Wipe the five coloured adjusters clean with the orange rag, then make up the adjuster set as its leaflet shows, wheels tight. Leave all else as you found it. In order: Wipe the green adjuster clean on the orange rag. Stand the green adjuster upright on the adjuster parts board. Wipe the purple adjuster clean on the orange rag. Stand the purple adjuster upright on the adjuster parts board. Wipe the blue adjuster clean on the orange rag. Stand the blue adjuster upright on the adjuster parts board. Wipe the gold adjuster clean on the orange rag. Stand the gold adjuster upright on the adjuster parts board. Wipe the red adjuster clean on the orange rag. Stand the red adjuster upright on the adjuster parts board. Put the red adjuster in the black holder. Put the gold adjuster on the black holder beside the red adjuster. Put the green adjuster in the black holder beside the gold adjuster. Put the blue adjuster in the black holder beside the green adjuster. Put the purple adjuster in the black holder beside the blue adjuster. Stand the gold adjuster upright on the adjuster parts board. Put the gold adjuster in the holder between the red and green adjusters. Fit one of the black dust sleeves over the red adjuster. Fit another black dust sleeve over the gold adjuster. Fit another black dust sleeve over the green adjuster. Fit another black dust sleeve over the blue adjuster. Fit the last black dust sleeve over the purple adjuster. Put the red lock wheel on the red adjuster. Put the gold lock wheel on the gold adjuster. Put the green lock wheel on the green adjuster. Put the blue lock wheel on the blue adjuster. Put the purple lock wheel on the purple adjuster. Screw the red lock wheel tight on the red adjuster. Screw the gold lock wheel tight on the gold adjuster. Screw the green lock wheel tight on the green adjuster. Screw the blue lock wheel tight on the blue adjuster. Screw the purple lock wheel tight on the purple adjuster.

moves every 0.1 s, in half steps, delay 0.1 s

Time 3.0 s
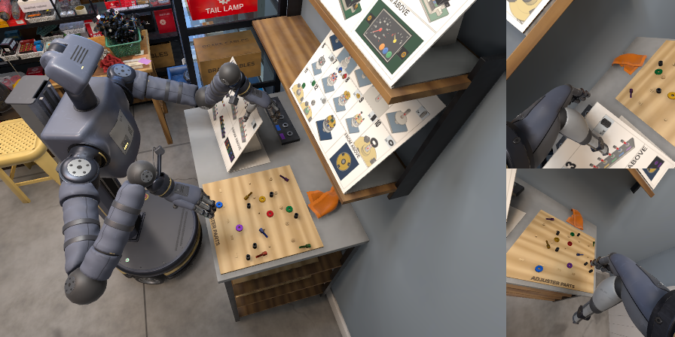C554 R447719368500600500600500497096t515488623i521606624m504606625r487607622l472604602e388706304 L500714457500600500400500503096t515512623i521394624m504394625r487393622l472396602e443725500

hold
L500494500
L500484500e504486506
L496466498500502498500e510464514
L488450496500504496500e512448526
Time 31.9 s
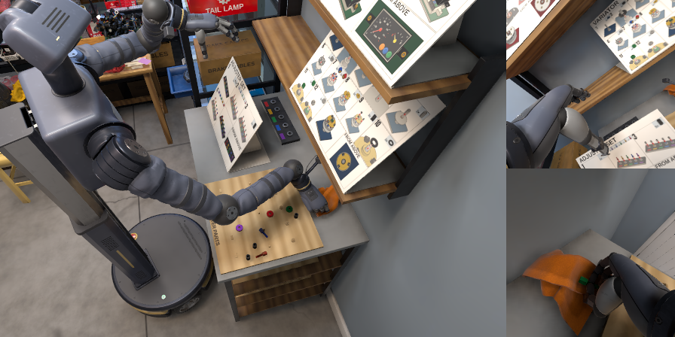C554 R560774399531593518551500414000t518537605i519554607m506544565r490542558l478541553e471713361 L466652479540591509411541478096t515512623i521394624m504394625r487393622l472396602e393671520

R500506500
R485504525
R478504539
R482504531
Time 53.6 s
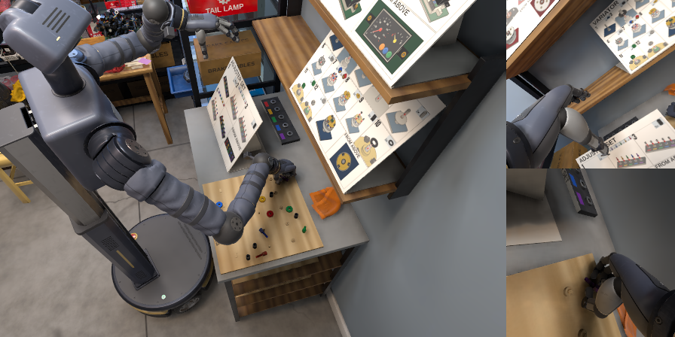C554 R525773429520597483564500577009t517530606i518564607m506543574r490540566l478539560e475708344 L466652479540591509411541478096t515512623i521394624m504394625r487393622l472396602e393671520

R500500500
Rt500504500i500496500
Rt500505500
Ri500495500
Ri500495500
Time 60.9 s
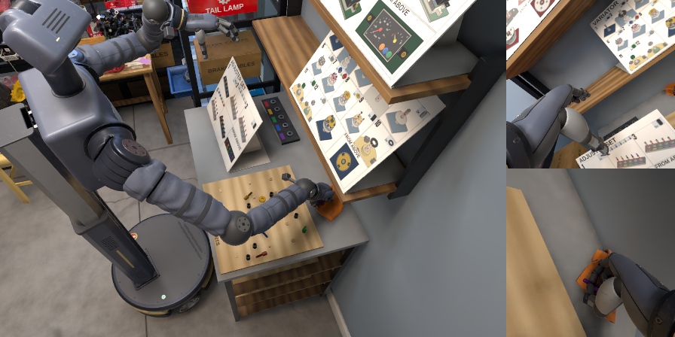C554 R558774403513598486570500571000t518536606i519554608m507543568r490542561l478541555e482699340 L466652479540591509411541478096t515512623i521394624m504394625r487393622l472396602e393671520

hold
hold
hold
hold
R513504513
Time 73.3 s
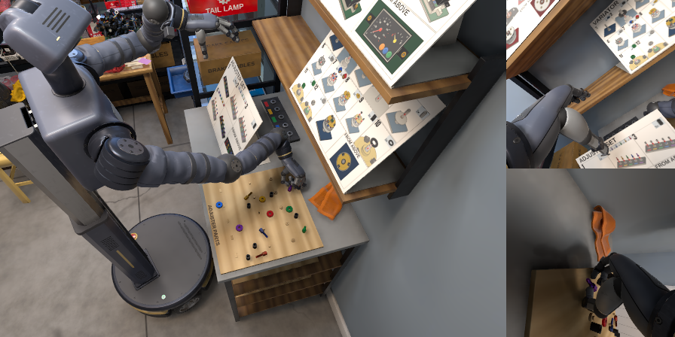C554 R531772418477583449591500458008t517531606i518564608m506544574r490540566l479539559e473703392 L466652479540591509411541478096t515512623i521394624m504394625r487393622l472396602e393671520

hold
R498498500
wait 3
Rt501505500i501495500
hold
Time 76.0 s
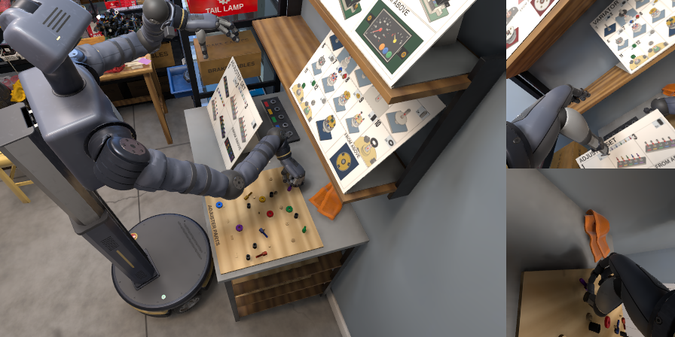C554 R531768418486594469591500459000t518539605i519552607m506545565r490541558l478541553e475710370 L466652479540591509411541478096t515512623i521394624m504394625r487393622l472396602e393671520

R498484496572500468500
R500488498574500465500l500500499
R500494500574500467500t500503499r500501499
R500496502574500467500i501497499e448516403
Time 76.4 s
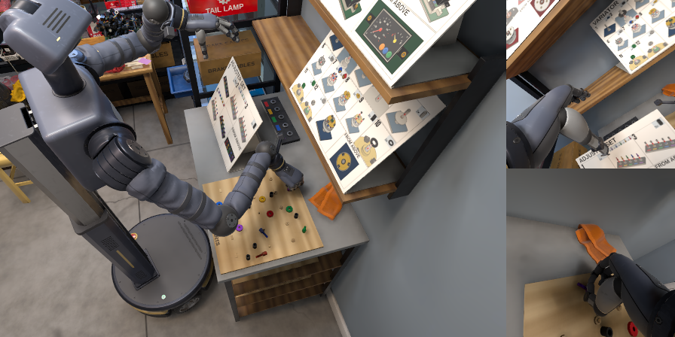C554 R532765420510597521591500459000t518539605i519551607m506545565r490542558l478541552e467716344 L466652479540591509411541478096t515512623i521394624m504394625r487393622l472396602e393671520

R500498502574500467500
R502500502572500468500
R500502500557500475500t500503499i500497498m500500499
R498502500539500482500
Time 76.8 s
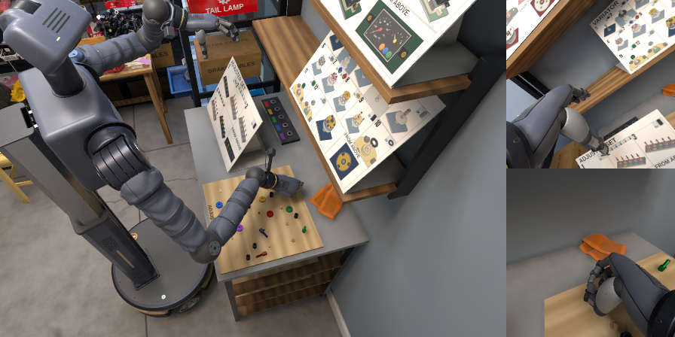C554 R533764422529570565591500459000t518539605i520551607m506545565r490543557l478541552e454720332 L466652479540591509411541478096t515512623i521394624m504394625r487393622l472396602e393671520

R500502502521500491500
hold
hold
hold
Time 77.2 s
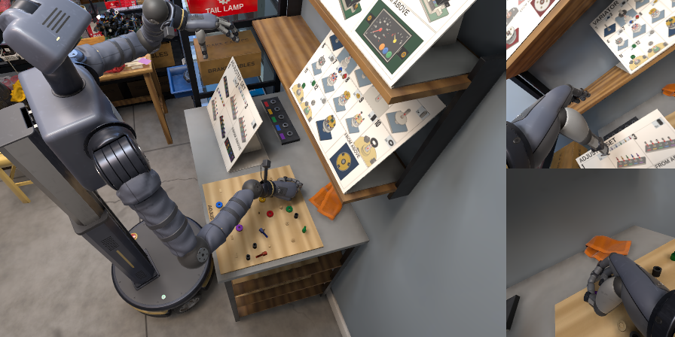C554 R533763422533559574591501459000t518539606i519550607m506545564r490543557l478541552e450722332 L466652479540591509411541478096t515512623i521394624m504394625r487393622l472396602e393671520

R500496498
R500490498e506494496
R500476500e511490491
R500460502498500500500e519484487
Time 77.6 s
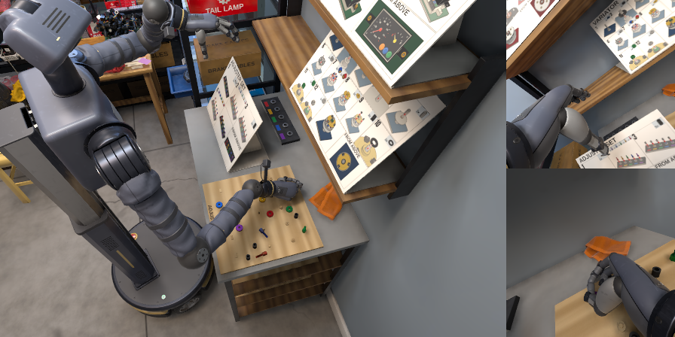C554 R533762422533559574591500459000t518539606i519550607m506545564r490543557l478541552e451721330 L466652479540591509411541478096t515512623i521394624m504394625r487393622l472396602e393671520

R502444502492496502500
R504436502482492507500
R504440504469484512500
R502450506455478517500
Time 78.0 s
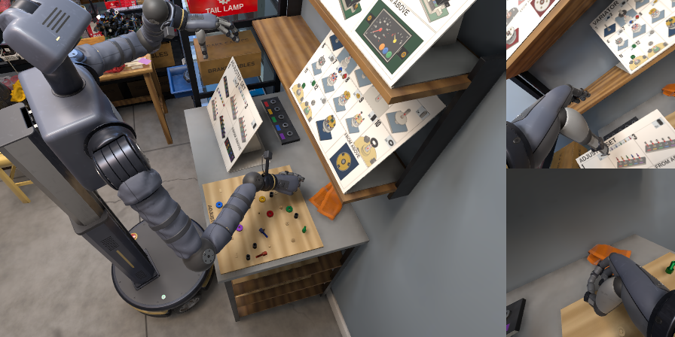C554 R533751422528566569593500462000t518539606i519550607m506545564r490543557l478541552e461714327 L466652479540591509411541478096t515512623i521394624m504394625r487393622l472396602e393671520

R504462506445472517500
R504470508439470516500
R504474508437470514500
R503476510436472510500
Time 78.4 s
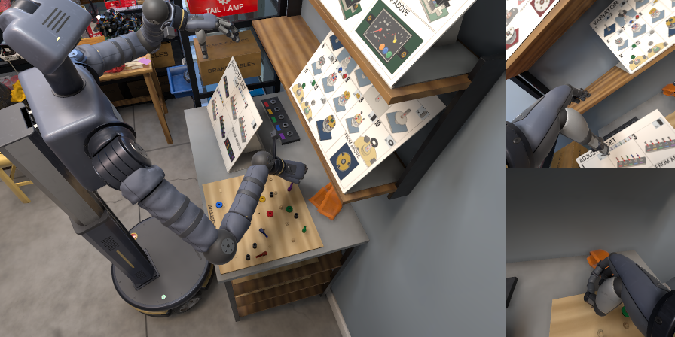C554 R533744422508591540598499481000t518539606i519550607m506545564r490543557l478541552e476703334 L466652479540591509411541478096t515512623i521394624m504394625r487393622l472396602e393671520

R501480510444474507500
R500484508456478505500
R500490504470486502500
R500494500484494499500
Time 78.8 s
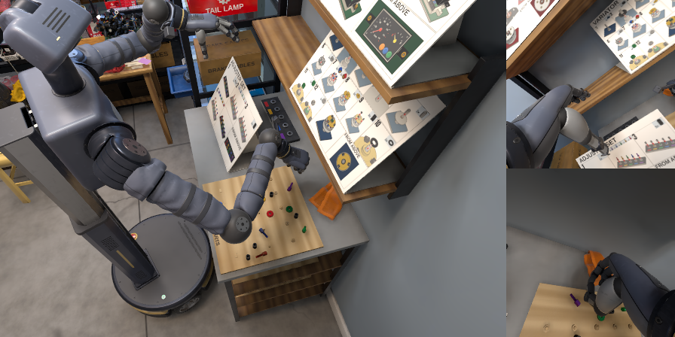C554 R533740423500600505600500499000t518539606i519550607m506545564r490543557l478541552e482699344 L466652479540591509411541478096t515512623i521394624m504394625r487393622l472396602e393671520

R500496500494498498500
hold
hold
hold
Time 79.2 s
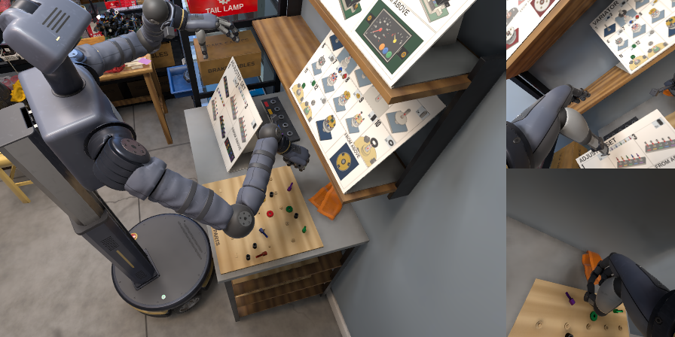C554 R533740422500600500600500500000t518539606i519550607m506545564r490543557l478541552e483698345 L466652479540591509411541478096t515512623i521394624m504394625r487393622l472396602e393671520

Rt500502499i500498499m500500501r500499501l500500501
Rt500498500i499504500m500501503r500499502
R498510498500506500500t500493501i499511500m500500505r500498506l501498505e502498502
R498524496500514500500t500491502i498512500m500499508r500499504l501499504
R496548492500526500500
R493570490500536500500t500497500m500499504r500500502l500500502
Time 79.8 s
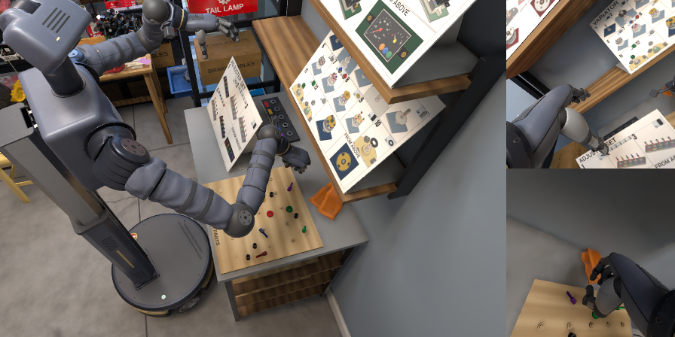C554 R533745422500600500600500490007t517531607i518562607m506544572r490541562l479540556e482700347 L466652479540591509411541478096t515512623i521394624m504394625r487393622l472396602e393671520

R491580489500542500500t500499499m500500502
R493578488500542500500r500500502l500500502
R495562490500532500500r500500502l500500502
R496542492500522500500
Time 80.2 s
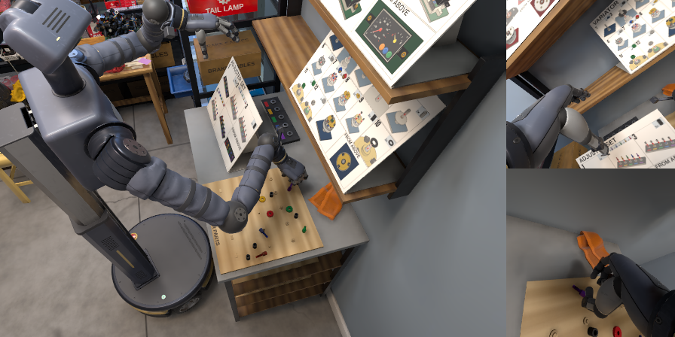C554 R531761419500600500593500463008t517531606i518564608m506544574r490541565l478539559e477708353 L466652479540591509411541478096t515512623i521394624m504394625r487393622l472396602e393671520

R498522496
R500510498498504500500
Rl501500500
R500500500500500500500
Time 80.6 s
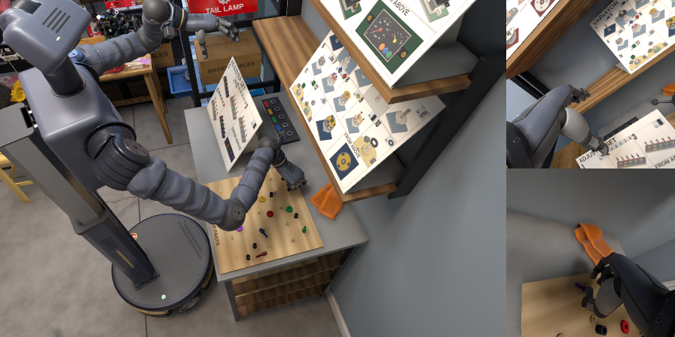C554 R531764419500600500591500458008t517531606i518564608m506544574r490541566l478539559e476709355 L466652479540591509411541478096t515512623i521394624m504394625r487393622l472396602e393671520

hold
hold
R498506502
R498514502
R498524504500502500500
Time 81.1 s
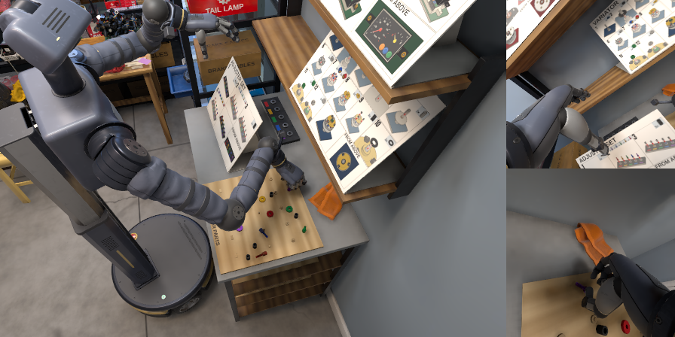C554 R531766419500600500591500458008t517531606i518564608m506544574r490541566l479539559e476709355 L466652479540591509411541478096t515512623i521394624m504394625r487393622l472396602e393671520

R500530504e496504508
R498532502e498502506
R500526500e496504504
R500516500
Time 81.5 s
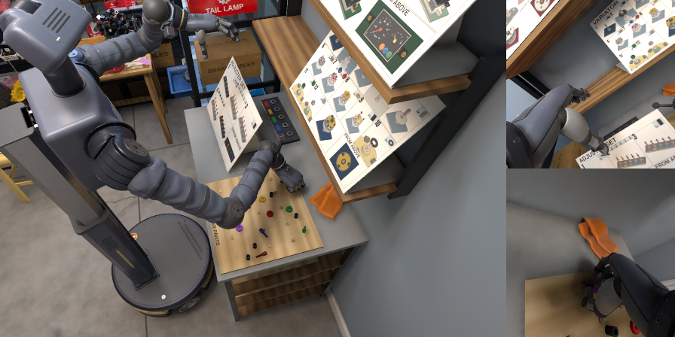C554 R531772420500600500590500457008t517530606i518564608m506544574r490541566l479539559e475710357 L466652479540591509411541478096t515512623i521394624m504394625r487393622l472396602e393671520

R500508500
hold
R498502500
hold
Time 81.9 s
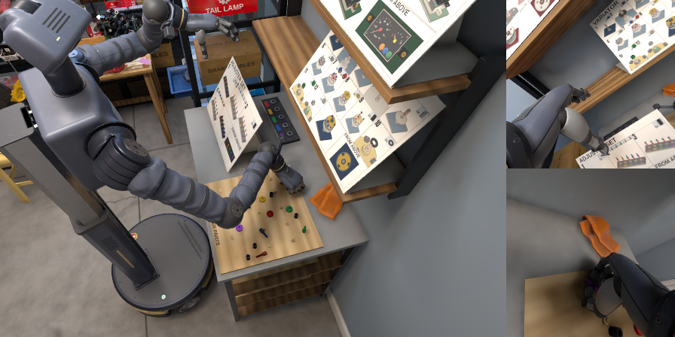C554 R531773420500600500590500457008t517530606i518564608m506544574r490541566l479539559e475711357 L466652479540591509411541478096t515512623i521394624m504394625r487393622l472396602e393671520

R500500500
Rt500504500i500496500
Rt500505500
Ri501495500
Ri501495500
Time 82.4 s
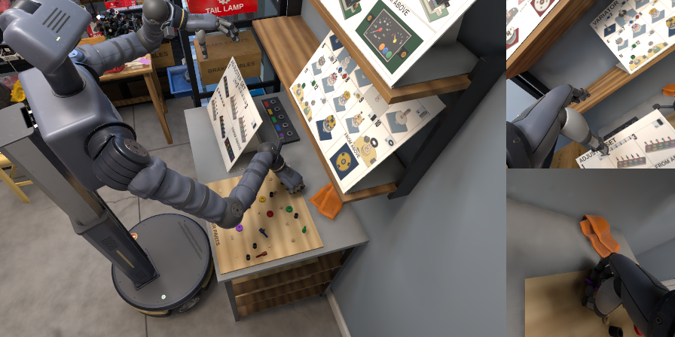C554 R531773420500600500590500457003t517534606i518560608m506544574r490541566l479539559e475711357 L466652479540591509411541478096t515512623i521394624m504394625r487393622l472396602e393671520

Rt500501500i501495500
Rt500501500i500495500
Rt500502500i500495500
Rt500499499i500499499
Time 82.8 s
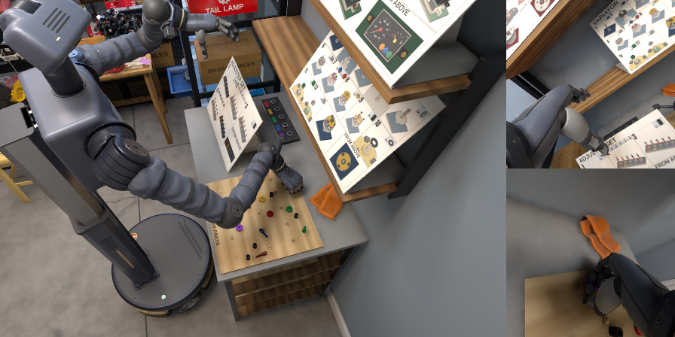C554 R531773420500600500590500457000t517536607i519555608m506544574r490541566l479539559e475711357 L466652479540591509411541478096t515512623i521394624m504394625r487393622l472396602e393671520

Rt501502498i501498498m500500498r500500499l500500499
Rm500500497r500500497l500500497
Rt500504499i500497499m500500497
Rt500503499m500500497r500500497
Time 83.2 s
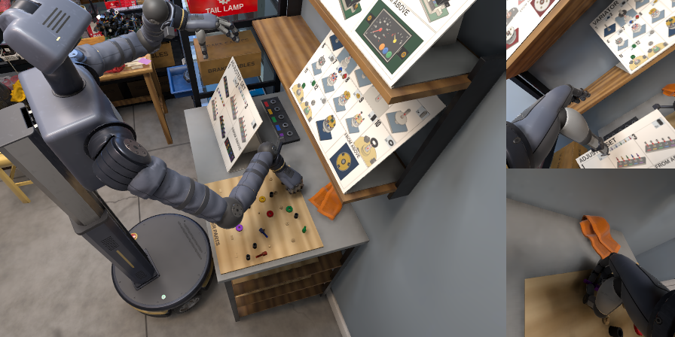C554 R531773420500600500590500457000t518536606i519554607m506544572r490541564l479539557e475711357 L466652479540591509411541478096t515512623i521394624m504394625r487393622l472396602e393671520

Ri500497499m500500497r500500497l501501498
Rt501503499i501496499m500500497l501501498
Ri501496498m500500497r500500497l500501498
Rm500500497l500500498
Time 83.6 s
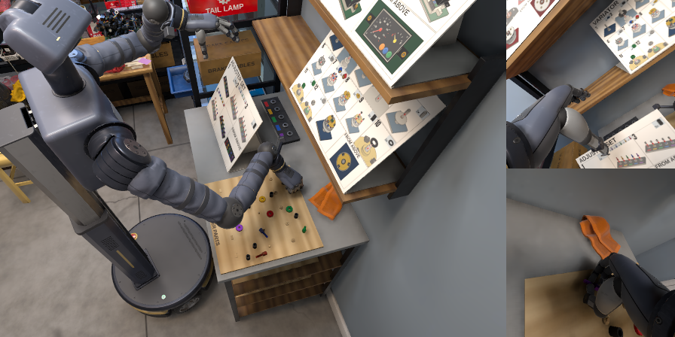C554 R531773420500600500590500457000t518536606i519554608m507544568r490541561l479540555e475711357 L466652479540591509411541478096t515512623i521394624m504394625r487393622l472396602e393671520

R500498500t500504498m500500497r500501498l500500498
R500494500
R500488500502498498500
R500482498504498498500r499501499l500501499
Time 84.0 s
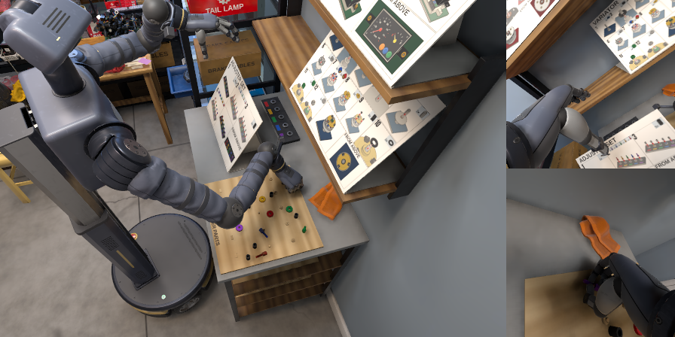C554 R531772420500600500590500457000t517536606i519553608m507544565r490542558l479540553e475710357 L466652479540591509411541478096t515512623i521394624m504394625r487393622l472396602e393671520

R500480498504498498500
R502482498504500498500
R502488500
R500492500
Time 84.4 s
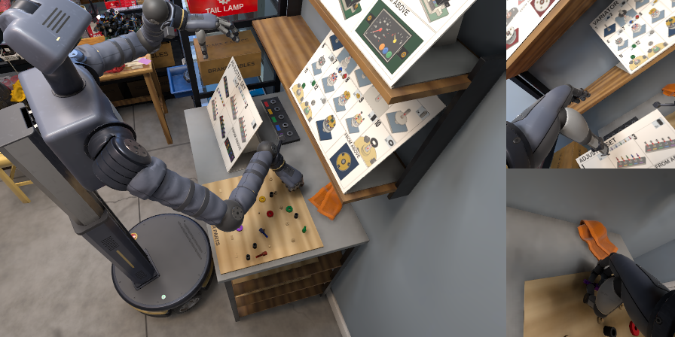C554 R531769419502600503591500458000t517536606i519553608m507544565r490542558l478541552e475710354 L466652479540591509411541478096t515512623i521394624m504394625r487393622l472396602e393671520

hold
R500498500
hold
hold
R500506500
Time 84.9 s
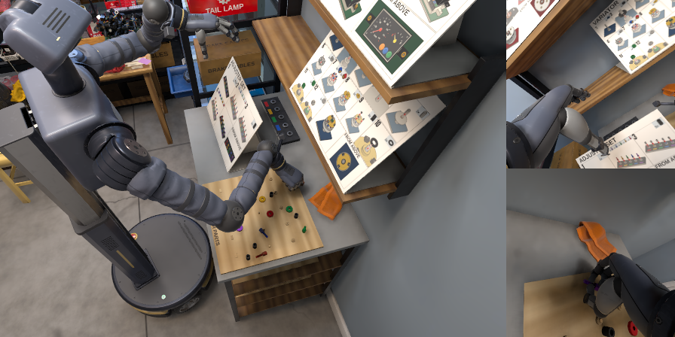C554 R531768419502600503591500458000t517536606i519553608m507544565r490542557l478541552e475710354 L466652479540591509411541478096t515512623i521394624m504394625r487393622l472396602e393671520

R500514500
R498520500
R500522500
R500518500
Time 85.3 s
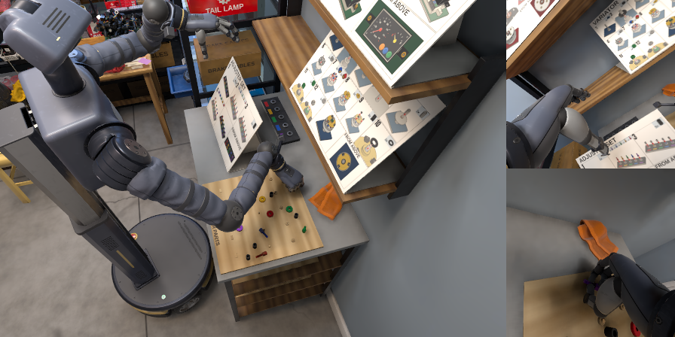C554 R531771419502600503591500458000t517536606i519553608m507544565r490542557l478541552e474711355 L466652479540591509411541478096t515512623i521394624m504394625r487393622l472396602e393671520

R500512498
hold
hold
hold
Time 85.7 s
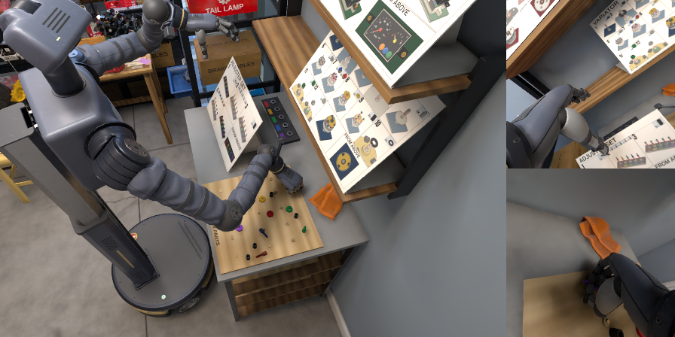C554 R531773419502600503591500458000t517536606i519553608m507544565r490542557l478541552e474711355 L466652479540591509411541478096t515512623i521394624m504394625r487393622l472396602e393671520

Rt500502499i500498499
Rt501500500i500499500
Rt500498500i500502500
Rt500497501i500503500
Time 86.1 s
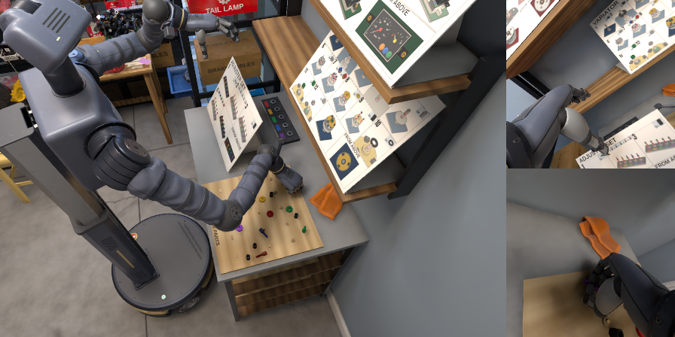C554 R531773419502600503591500458000t517535606i519554608m507544565r490542557l478541552e474711355 L466652479540591509411541478096t515512623i521394624m504394625r487393622l472396602e393671520

Rt500496501i500504500
Rt500494500i499508500m500500502r500500502l500500502
Rt500497500m500499506r500500503l500499504
Rm500500506r500500504
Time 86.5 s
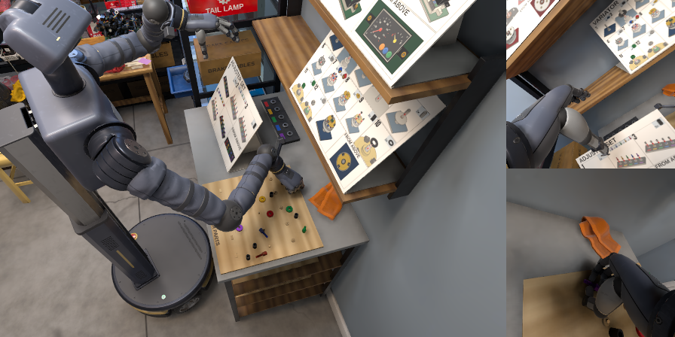C554 R531773419502600503591500458007t517530607i519560608m507544566r490542559l478541553e474711355 L466652479540591509411541478096t515512623i521394624m504394625r487393622l472396602e393671520

Rm500500506r500500503l501498505
Rm500500504
Rr500500502
Rr500500502
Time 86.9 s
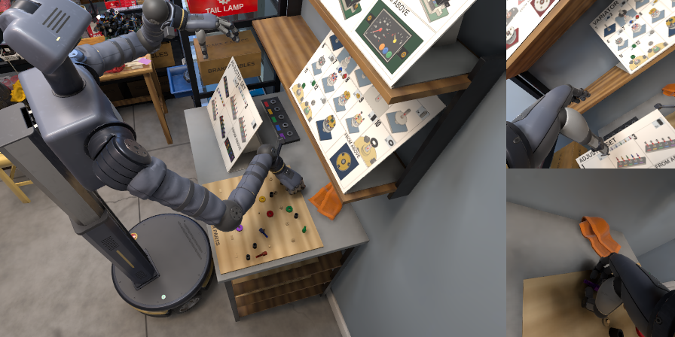C554 R531773419502600503591500458008t517530607i518563608m507543573r490542562l479539558e474711355 L466652479540591509411541478096t515512623i521394624m504394625r487393622l472396602e393671520

R500500500494498504500m500500501l500500501
R500500502483498509500r500499501
R500498504471500514500r500499501
R500498504459500519500
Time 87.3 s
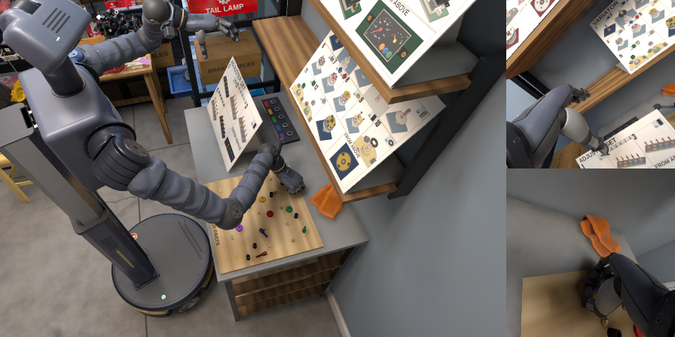C554 R531773419497600495591500459008t517530607i518563608m507543574r490541564l478539559e475710361 L466652478540591509411541478096t515512623i521394624m504394625r487393622l472396602e393671520

R502498504453500521500r500499501
R500498502451500521500
R500498502455500519500i499501500r500499501
R500498502463500516500
